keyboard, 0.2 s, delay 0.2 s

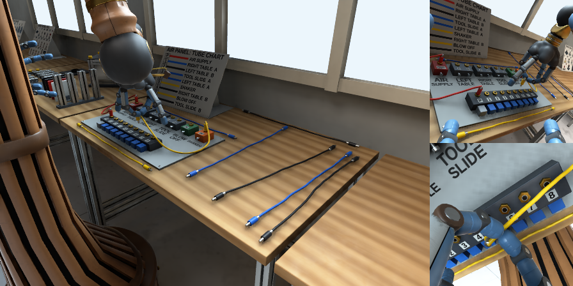R -278 397 1050, 0 100 0, -56 0 -83, 0, tips 0 -10 166, 121 0 174, 0 9 166, -120 0 175. L -664 261 1172, 98 -2 19, 5 -95 -32, 195, tips 0 110 179, 110 0 179, 0 -109 179, -109 0 179. Camera 505, 0 44 90, 100 0 0

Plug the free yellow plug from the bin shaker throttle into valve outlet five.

R> a1 f6 w1 q1
